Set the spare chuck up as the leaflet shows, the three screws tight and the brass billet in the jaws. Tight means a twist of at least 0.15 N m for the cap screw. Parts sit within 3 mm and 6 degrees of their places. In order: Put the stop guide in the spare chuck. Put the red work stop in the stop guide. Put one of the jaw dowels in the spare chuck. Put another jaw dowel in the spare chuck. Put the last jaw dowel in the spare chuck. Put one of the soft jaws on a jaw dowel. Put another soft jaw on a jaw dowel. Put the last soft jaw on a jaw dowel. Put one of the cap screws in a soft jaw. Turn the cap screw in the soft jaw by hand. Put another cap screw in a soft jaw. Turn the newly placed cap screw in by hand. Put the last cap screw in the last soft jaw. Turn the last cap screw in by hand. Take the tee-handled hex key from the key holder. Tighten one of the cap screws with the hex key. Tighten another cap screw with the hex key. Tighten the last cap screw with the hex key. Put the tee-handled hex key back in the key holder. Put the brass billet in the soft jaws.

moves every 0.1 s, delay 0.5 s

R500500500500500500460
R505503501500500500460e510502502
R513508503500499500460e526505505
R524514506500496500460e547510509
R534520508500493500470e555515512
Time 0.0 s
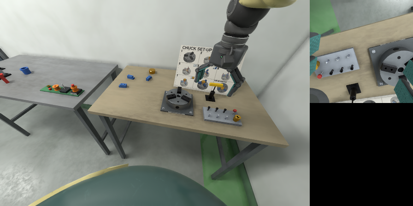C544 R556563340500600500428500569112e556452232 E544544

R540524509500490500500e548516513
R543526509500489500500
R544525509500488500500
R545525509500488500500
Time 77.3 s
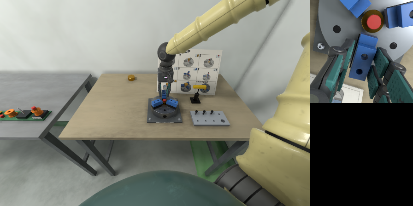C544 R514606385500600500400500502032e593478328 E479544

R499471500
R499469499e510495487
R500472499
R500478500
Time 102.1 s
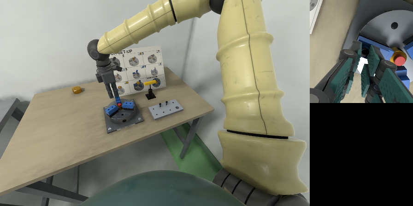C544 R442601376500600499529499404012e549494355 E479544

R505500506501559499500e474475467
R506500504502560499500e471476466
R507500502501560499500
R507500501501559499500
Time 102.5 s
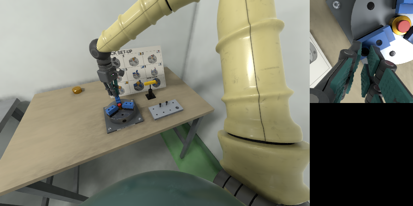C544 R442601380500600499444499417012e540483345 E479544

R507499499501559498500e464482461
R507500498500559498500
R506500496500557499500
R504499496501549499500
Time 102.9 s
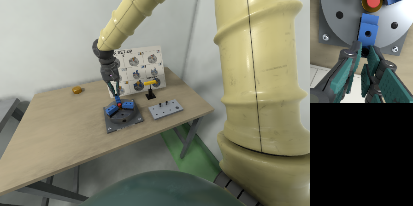C544 R445601381499600499400499493012e530473332 E479544

R503499497501537499500
R501499499500519499500
hold
hold
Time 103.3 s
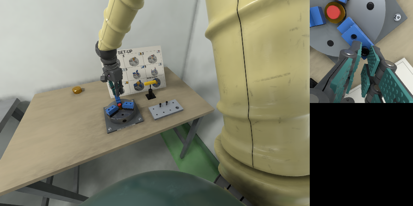C544 R448601380499600499431500572012e515467316 E479544

R500499501500500500514
R500499501500500500509
hold
hold
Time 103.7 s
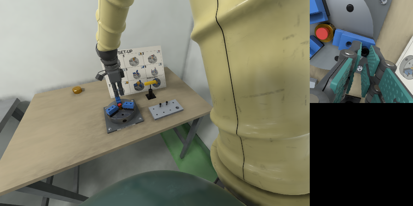C544 R449601379500600500460500591012e507466308 E479544

R499501500500492500500e507501506
R497501502500470500500
R496500505500450500500e533507534
R495500505500442500500e537510539
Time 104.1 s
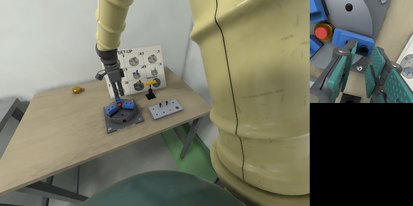C544 R449601379500600500460500592021e507466308 E479544

R493500503500440500500e536513539
R492500501500440500500e533516537
R492500500500441500500e531519536
R493500499500441500500e529521535
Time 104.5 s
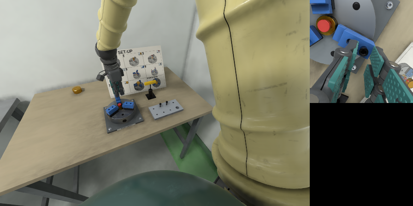C544 R448601380500600500427500568021e515467316 E479544

R493500497500441500500e527522533
R493500495500441500500e525523531
R495500494499440500500e524524530
R497500493499441500500e523525528
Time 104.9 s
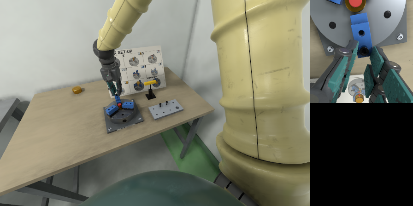C544 R445601381500600500401500484021e530474332 E479544

R498501492500441500500e521525525
R499501491500441500500e520525524
R501500491500441500500e520525522
R503500493499442500500e519525520
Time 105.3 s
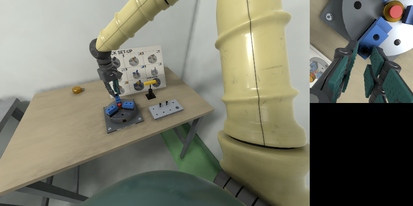C544 R442601379500600500451500413021e541484346 E479544

R504500494499444500500e518525519
R505500495500445500500e517524517
R506500496500445500500e517524516
R507500497500446500500e516524514
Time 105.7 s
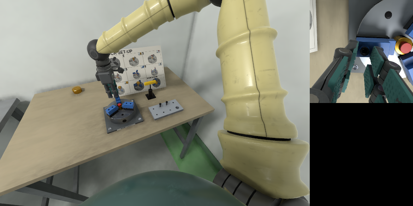C544 R442601376500600501537500407021e550495356 E479544

R507500499499446500500e514523513
R506500501499447500500e513522512
R506500502500448500500e512521511
R506501502500451500500e510521510
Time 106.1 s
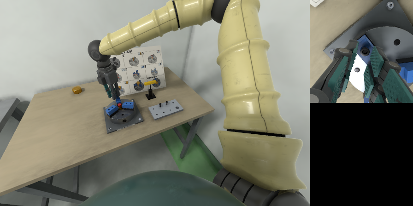C544 R444601374500600500594500466021e558505364 E479544

R504501503500456500500e508518508
R503500503500468500479e505513506
R501499501500484500500
hold
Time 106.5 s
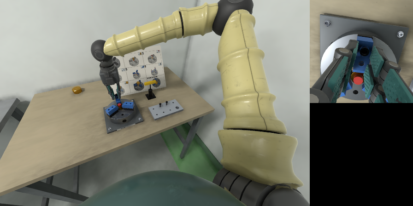C544 R447601374500600500590500544021e564515369 E479544

hold
R499500499500510500500
R497500497500530500500
R495500496500546500500e491483492
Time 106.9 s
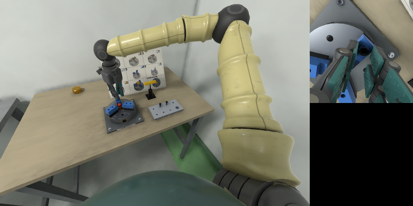C544 R448601375500600500559500581012e567521371 E479544

R494500497500552499500e488481491
R493500498500553500500e487479489
R492500499501554500500e486478488
R492500501501554500500e485478487
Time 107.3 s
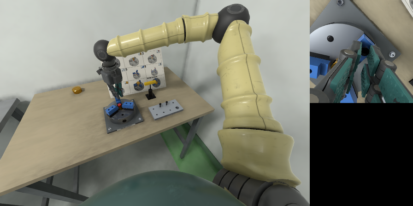C544 R448601375500600500574500567012e565518370 E479544

R492500502500554500500e484477486
R493500504500555500500e484476485
R494500505501556500500e483476484
R494500506501557500500e481475482
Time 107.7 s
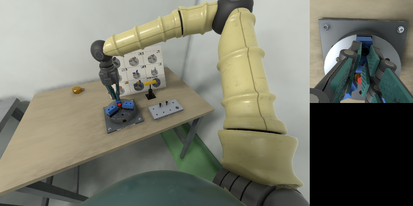C544 R445601374500600500600500494012e560509366 E479544

R496500507501558500500e480474479
R497500508501559500500e480474478
R499500508501559500500e480474476
R501500507501558499500e478474474
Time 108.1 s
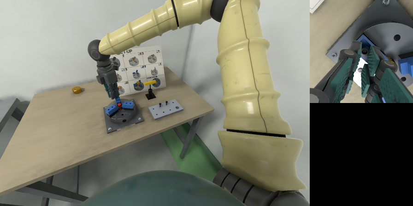C544 R442601375500600499563499422012e553499360 E479544

R502500506501558499500e477474472
R504500506501559499500e476474469
R506500505501559499500e474475468
R506500503501559499500e472476466
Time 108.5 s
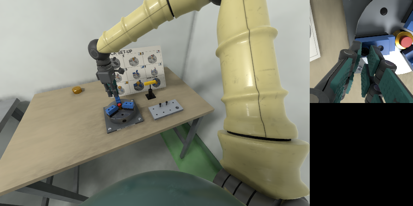C544 R441601378500600499479499402012e545489351 E479544

R507500502501558499500e470477464
R507500500501558498500e467480463
R507500498501559498500e465483462
R506500497500558499500
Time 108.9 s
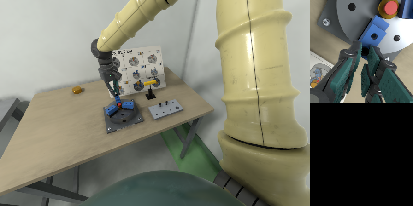C544 R443601381499600499411499454012e536478339 E479544

R505500495500558499500
R504500494500559499500
R503500494500552498500e463495464
R501500495500541499500e470498472
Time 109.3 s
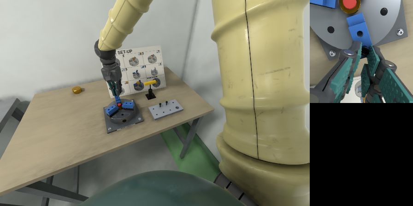C544 R447601381499600500409500541012e523470324 E479544

R500500497500526499500e480499482
R500500499500511499500
hold
hold
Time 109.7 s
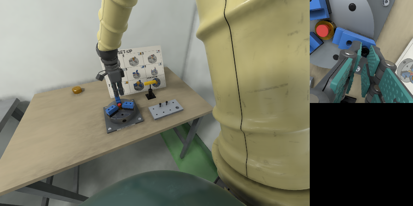C544 R449601379500600500470500595012e508466308 E479544

R500500500500499500514
R500500500500499500509
hold
hold
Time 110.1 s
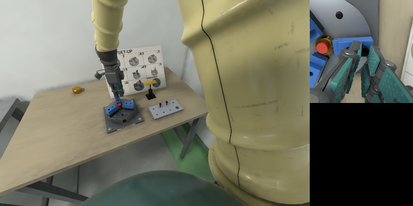C544 R449601378500600500494500600012e502466303 E479544

R500498500
R502491500
R508485500500496500500
R522485499500485500500
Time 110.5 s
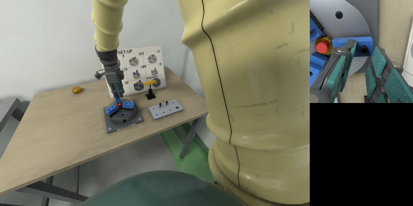C544 R449601378500600500493500600021e502466303 E479544

R535489500500475500505
R541494500500468500500
R541497500500464500500e558493517
R540498500500463500500e560497519
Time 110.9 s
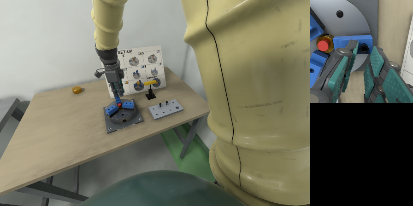C544 R451598378500600500491500600021e505464302 E479544

R541499501500464500500e558500517
R541500501500464499500e557502515
R541501501500464499500
R541504501500464499500
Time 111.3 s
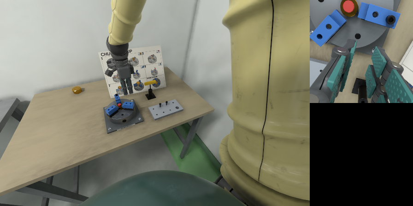C544 R467594378500600500448500585026e526460307 E479544

R540508500500464499500
R538512500500464499500e554516517
R535518500500464499500
R528526500499465499500
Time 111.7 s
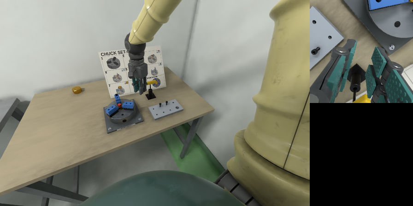C544 R485594378500600501411499545026e553460314 E479544

R520530499499469499500
R511528499500480500500
R505522500501491500500e502510513
R501513500
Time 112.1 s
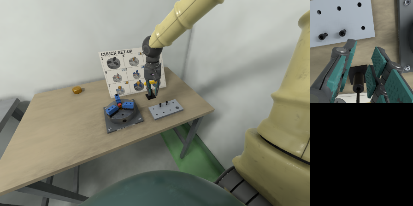C544 R502600378500600501400500492026e576467320 E479544

R499506500
hold
hold
R500501500500500500496
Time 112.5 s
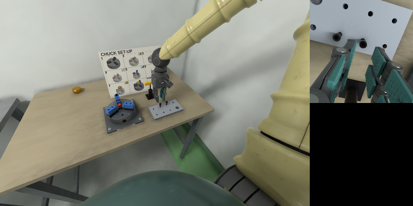C544 R508612378500600500408500460026e583474328 E479544

R500505500
R499508500
R499508500
R499506500
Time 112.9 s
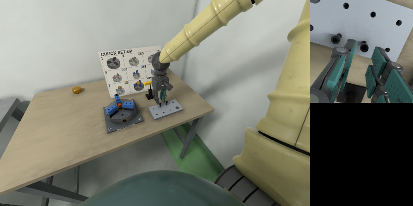C544 R508613378500600500408500460026e582475329 E479544

R500504499
R500502499
R500501500
R499500500500500500478
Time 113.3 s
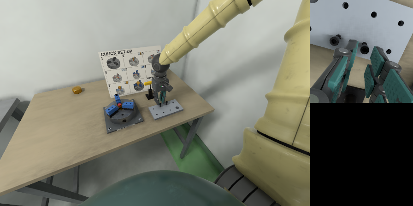C544 R508616378500600500408500460022e580475331 E479544

R499500500
hold
hold
hold
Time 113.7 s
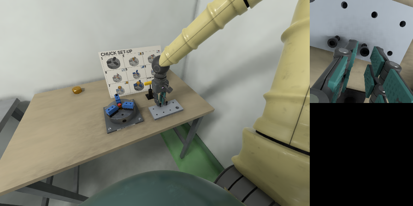C544 R508618378500600500408500460022e580475331 E479544

hold
R500491500
R500480499500499500500
R500469499500491500500e522499488
